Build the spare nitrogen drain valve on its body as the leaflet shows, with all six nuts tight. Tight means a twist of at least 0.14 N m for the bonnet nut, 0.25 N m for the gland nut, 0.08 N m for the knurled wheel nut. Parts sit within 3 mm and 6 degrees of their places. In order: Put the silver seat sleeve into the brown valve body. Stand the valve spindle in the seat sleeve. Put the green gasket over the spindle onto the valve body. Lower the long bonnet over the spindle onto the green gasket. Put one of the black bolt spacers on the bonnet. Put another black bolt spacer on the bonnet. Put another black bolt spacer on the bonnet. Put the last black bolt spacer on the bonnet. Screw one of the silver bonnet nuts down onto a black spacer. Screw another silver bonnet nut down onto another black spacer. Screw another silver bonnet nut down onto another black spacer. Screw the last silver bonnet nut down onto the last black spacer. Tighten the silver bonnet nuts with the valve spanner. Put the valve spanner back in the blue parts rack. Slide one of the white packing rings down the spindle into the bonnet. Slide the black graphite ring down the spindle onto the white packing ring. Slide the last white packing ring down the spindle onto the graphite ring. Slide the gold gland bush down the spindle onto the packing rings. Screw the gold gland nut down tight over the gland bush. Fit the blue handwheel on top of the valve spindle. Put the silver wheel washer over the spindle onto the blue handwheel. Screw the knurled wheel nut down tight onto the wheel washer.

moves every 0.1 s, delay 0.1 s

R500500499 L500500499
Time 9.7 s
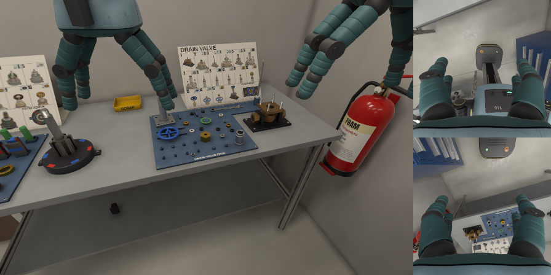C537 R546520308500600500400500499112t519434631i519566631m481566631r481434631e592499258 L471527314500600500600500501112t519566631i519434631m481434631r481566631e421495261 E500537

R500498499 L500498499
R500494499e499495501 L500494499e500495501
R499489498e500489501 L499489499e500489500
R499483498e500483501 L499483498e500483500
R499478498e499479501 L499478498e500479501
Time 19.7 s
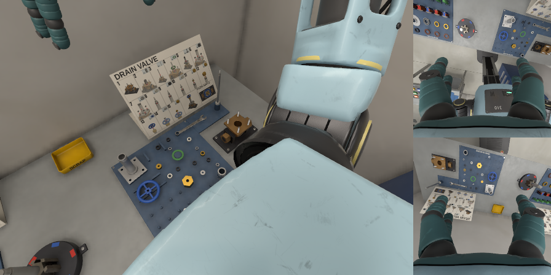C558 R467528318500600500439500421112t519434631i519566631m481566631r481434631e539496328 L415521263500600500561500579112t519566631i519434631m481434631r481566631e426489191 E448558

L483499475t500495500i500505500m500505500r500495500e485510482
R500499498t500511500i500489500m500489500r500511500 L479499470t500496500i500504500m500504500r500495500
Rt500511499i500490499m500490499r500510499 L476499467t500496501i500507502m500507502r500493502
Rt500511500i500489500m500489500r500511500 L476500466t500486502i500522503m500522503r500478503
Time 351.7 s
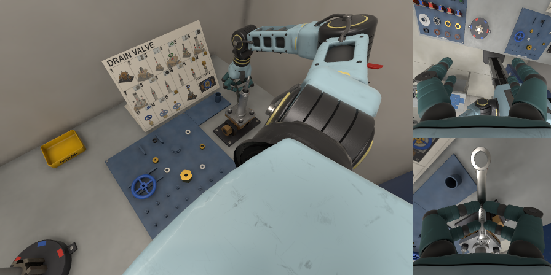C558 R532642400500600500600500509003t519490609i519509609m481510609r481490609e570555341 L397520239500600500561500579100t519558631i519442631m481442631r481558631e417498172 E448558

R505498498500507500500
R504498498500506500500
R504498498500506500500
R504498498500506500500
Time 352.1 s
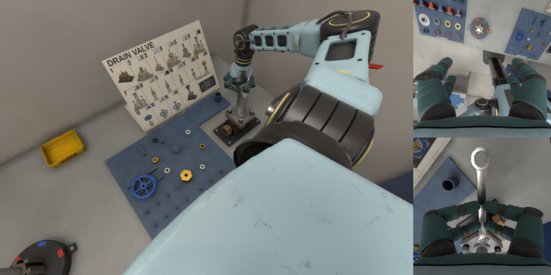C558 R533642400500600500600500502003t519490609i519509609m481510609r481490609e570553341 L397520239500600500561500579100t519558631i519442631m481442631r481558631e417498172 E448558

R505499498500507500500
R505499498500507500500
R505498498500507500500
hold
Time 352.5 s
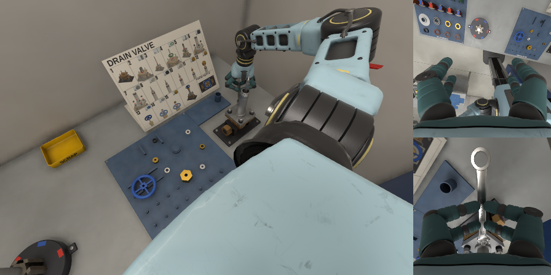C558 R535642400500600500600500494003t519490609i519509609m481510609r481490609e570552341 L397520239500600500561500579100t519558631i519442631m481442631r481558631e417498172 E448558

R503498498500504500500
R502498498500503500500
R502498498500503500500
R502498498500503500500
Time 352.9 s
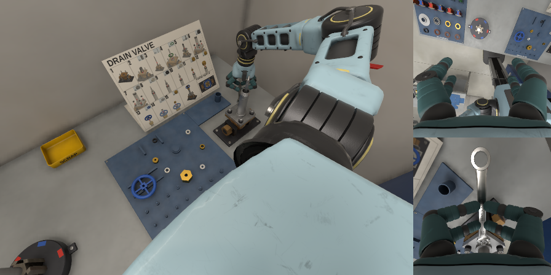C558 R535642400500600500600500491003t519490609i519509609m481510609r481490609e570552341 L397520239500600500561500579100t519558631i519442631m481442631r481558631e417498172 E448558

R502498498500503500500
R502498498500504500500
R503498498500505500500
R504498497500506500500
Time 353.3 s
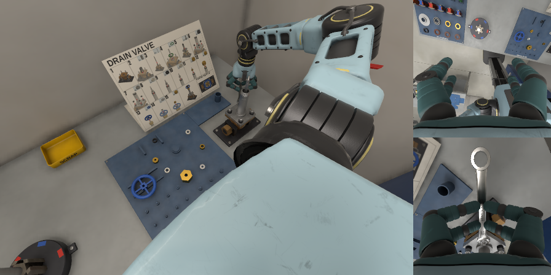C558 R536642400500600500599500487003t519490609i519509609m481510609r481490609e570551341 L397520239500600500561500579100t519558631i519442631m481442631r481558631e417498172 E448558

R505498497500507500500
R504498497500506500500
hold
R502498498500503500500
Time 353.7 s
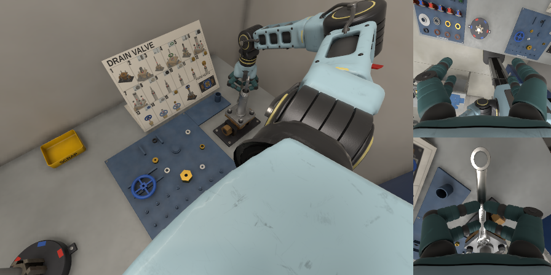C558 R537641400500600501598500482003t519490609i519509609m481510609r481490609e571549341 L397520239500600500561500579100t519558631i519442631m481442631r481558631e417498172 E448558

R502498498500503500500
R503499497500504500500
hold
R502499498499503500500
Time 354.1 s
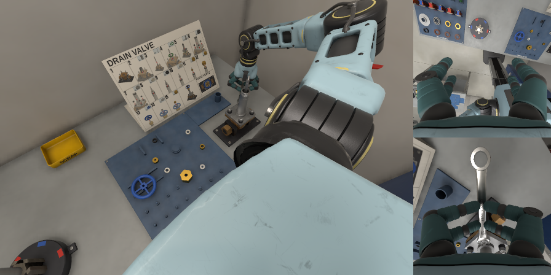C558 R538642400500600501598500479003t519490609i519509609m481510609r481490609e571549341 L397520239500600500561500579100t519558631i519442631m481442631r481558631e417498172 E448558

R502499498499503500500
R502498498500503500500
hold
R502498497500503500500
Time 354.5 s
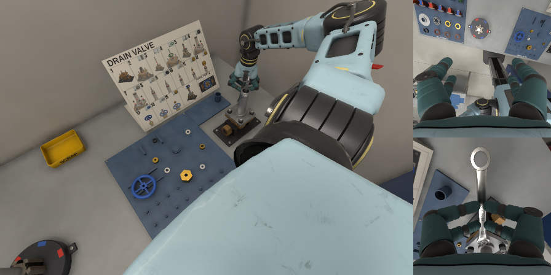C558 R538642400500600500597500477003t519490609i519509609m481510609r481490609e571549341 L397520239500600500561500579100t519558631i519442631m481442631r481558631e417498172 E448558

R502498497500503500500
hold
R501498498
hold
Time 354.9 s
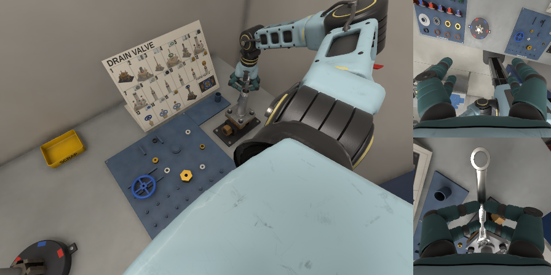C558 R538642400500600500597500476003t519490609i519509609m481510609r481490609e571549341 L397520239500600500561500579100t519558631i519442631m481442631r481558631e417498172 E448558

hold
hold
R498499498500498501500
R497498499500495501500
R497498498
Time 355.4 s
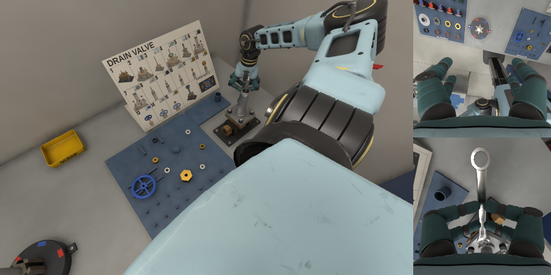C558 R538642400500600500597500477003t519490609i519509609m481510609r481490609e571549341 L397520239500600500561500579100t519558631i519442631m481442631r481558631e417498172 E448558

R498498498500498500500
hold
hold
hold
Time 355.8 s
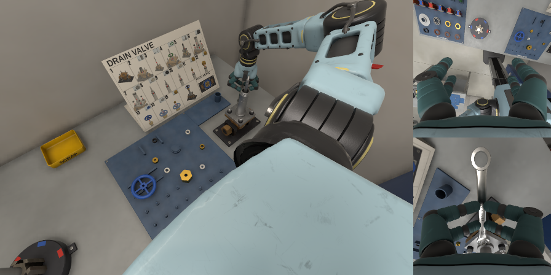C558 R537642400500600500598500481003t519490609i519510609m481510609r481490609e570550341 L397520239500600500561500579100t519558631i519442631m481442631r481558631e417499172 E448558

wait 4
R500499500500501500500t500508495i500489492m500488490r500511491
R500498503500502500500t500506496i500491493m500489492r500510492
R500494510i500492494m500491493r500508493
R498489516t500505496i500493494r500508494
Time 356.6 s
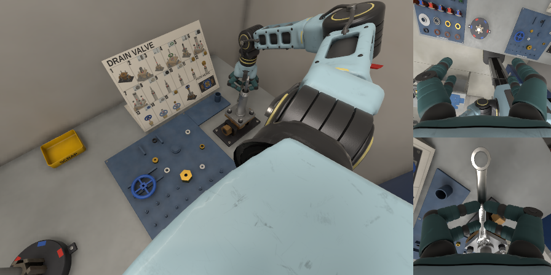C558 R537641401500600500598500480003t519490609i519510609m481510609r481490609e570552341 L397520239500600500561500579100t519558631i519442631m481442631r481558631e416498172 E448558

R494485520500499500500t500504497i500494495m500492494r500507495
R487485519500494500500m500493494r500506495
R477485515501485500500t500504498i500495496m500493495
R469486509501476500500
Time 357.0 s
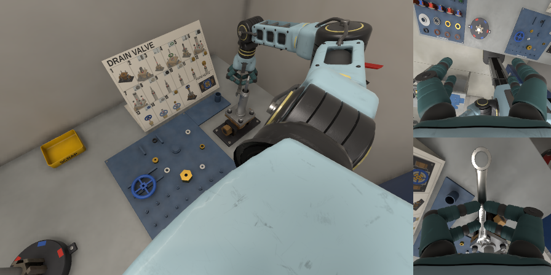C558 R534637408499600499599500484003t519490609i519510609m481510609r481490609e566562342 L397520239500600500561500579100t519558631i519442631m481442631r481558631e417498172 E448558

R464489501501469499500r500506496
R464493494501466499500t500503498m500494495
R467497488501465500500r500505496
R470500484500465501500
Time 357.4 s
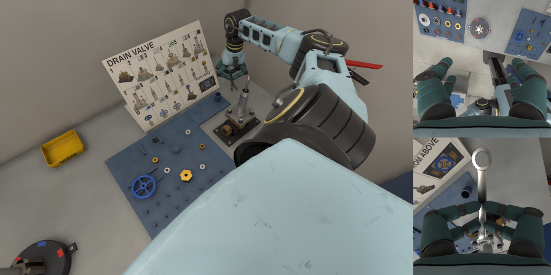C558 R522634409500600500598500521003t519490609i519510609m481510609r481490609e561566344 L397520239500600500561500579100t519558631i519442631m481442631r481558631e417498172 E448558

R474502481500465501500
R475504480500464500500m500494496
R477506480500464500500
R478508481500465500500
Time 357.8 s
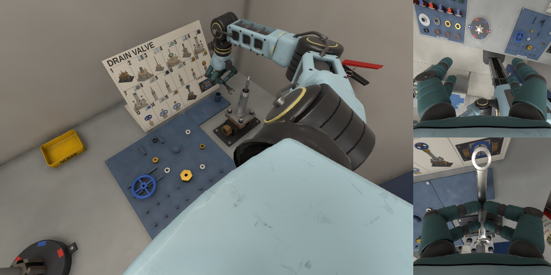C558 R513635403500600500579500561003t519490609i519510609m481510609r481490609e560567344 L397520239500600500561500579100t519558631i519442631m481442631r481558631e417498172 E448558

R478509481500465501500
R479510482500465501500
R479511482500465501500
R480513483500465500500
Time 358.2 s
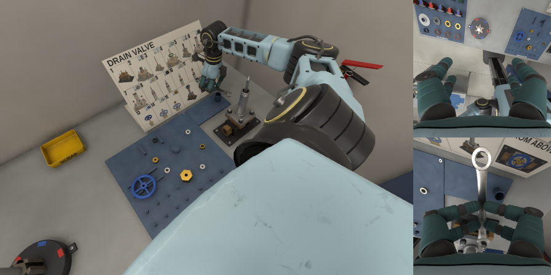C558 R505639397500600500546500589003t519490609i519510609m481510609r481490609e559570343 L397520239500600500561500579100t519558631i519442631m481442631r481558631e417498172 E448558

R479515483500465500500
R479515484500465500500
R479516483499465501500
R479518483500464500500
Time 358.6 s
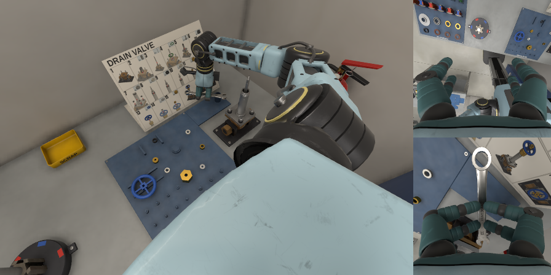C558 R497644391500600500504500600003t519490609i519510609m481510609r481490609e555573343 L397520239500600500561500579100t519558631i519442631m481442631r481558631e417498172 E448558

R478520482500464500500
R477522482500465500500
R476524483500466501500
R477527483500468501500
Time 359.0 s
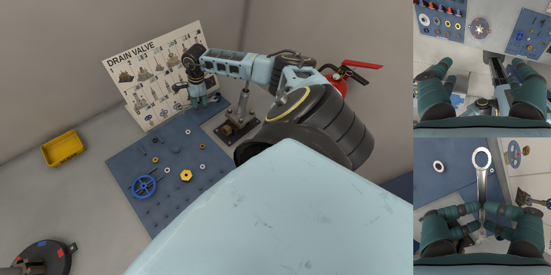C558 R489652385500600499460501592003t519490609i519510609m481510609r481490609e549578343 L397520239500600500561500579100t519558631i519442631m481442631r481558631e417498172 E448558

R481528486500477501500
R487527489500487500500
R493522494
R497516497
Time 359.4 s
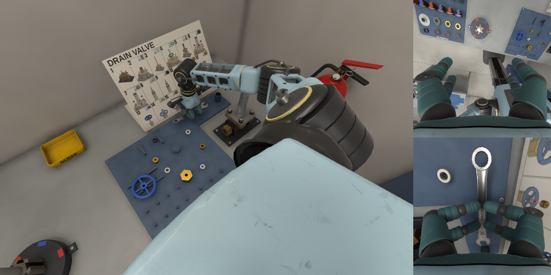C558 R483662381500600498438501578003t519490609i519510609m481510609r481490609e543583341 L397520239500600500561500579100t519558631i519442631m481442631r481558631e417498172 E448558

R499510498
R500505499
hold
R501500499501500500500
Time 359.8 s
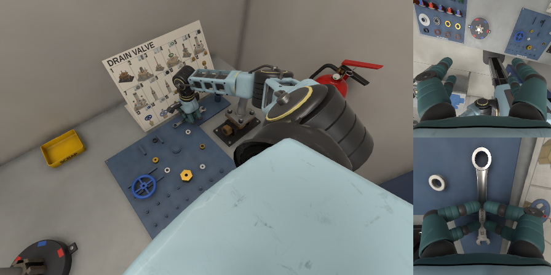C558 R482666381500600499438501578003t519490609i519510609m481510609r481490609e542585341 L397520239500600500561500579100t519558631i519442631m481442631r481558631e417498172 E448558

hold
hold
hold
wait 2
R501500500
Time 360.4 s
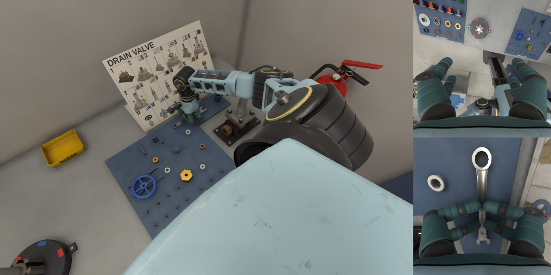C558 R482666381499600499438500578003t519490609i519510609m481510609r481490609e542585341 L397520239500600500561500579100t519558631i519442631m481442631r481558631e417498172 E448558

R502500500
hold
hold
hold
R501498499i500496497m500496497r500504497
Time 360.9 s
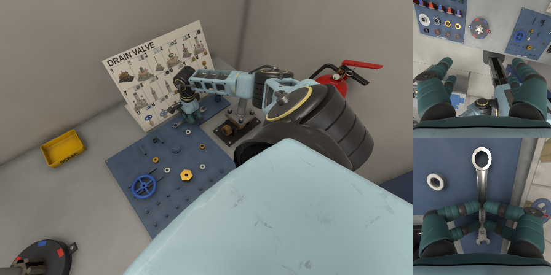C558 R483667381499600499438500578003t519490609i519510609m481510609r481490609e542585341 L397520239500600500561500579100t519558631i519442631m481442631r481558631e417498172 E448558

R501497499t500501499i500499499m500499499r500501499
R500496499t500499500i500501500m500501500r500499500
R500494499t500496500i500503500m500504500r500496500
R500486498t500494500i500506500m500506500r500494500e503499500
R501479498500501500500t500493500i500507500m500507500r500493500
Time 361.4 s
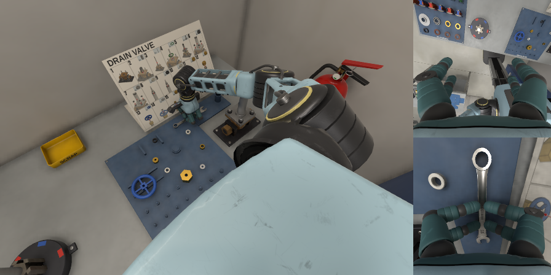C558 R483665381500600499437500578007t519488609i519511609m481512609r481488609e543584341 L397520239500600500561500579100t519558631i519442631m481442631r481558631e417498172 E448558

R501477497500508500500t500495500
R502480495500517500500
R501482491500531500500
R501483488500542500500
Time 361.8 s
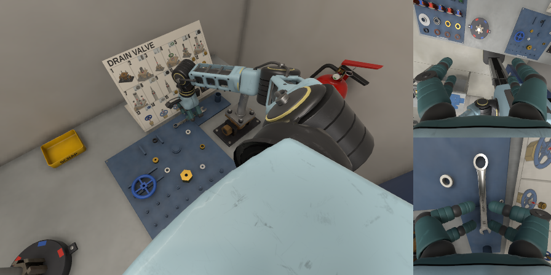C558 R483658380500600500448500585018t519482609i519517609m481517609r481482609e547582342 L397521239500600500561500579100t519558631i519442631m481442631r481558631e417498172 E448558

R498485484500552500500
R496489482500559500500
R493494481499562500500
R493499480499561500500
